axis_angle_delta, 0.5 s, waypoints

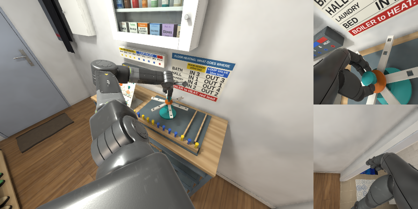R 540 -175 610, -1 0 -100, 100 0 -1, 96, tips 15 -12 123, 21 106 124, 4 106 125, -13 107 122, -28 104 102. L 373 599 176, -1 0 -100, -61 -79 1, 26, tips 16 -25 124, 24 -66 126, 6 -66 125, -10 -40 60, -21 -40 54. Base. Head 65 40. Camera 26 79 637, 32 69 -65, 90 -43 0

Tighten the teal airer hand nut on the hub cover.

right position: 0.1 0.0 0.0
left position: -0.1 0.0 0.0; rotation: -0.01 -0.01 -1.00 42.2; gripper: 1.1; thumb: 0.0 -1.1 -0.2; index: -0.1 0.8 -0.2; middle: 0.1 0.5 -0.2; ring: 0.0 -0.1 -0.4; little: 0.0 -0.2 -0.3
base: 0.0 0.0 0.0
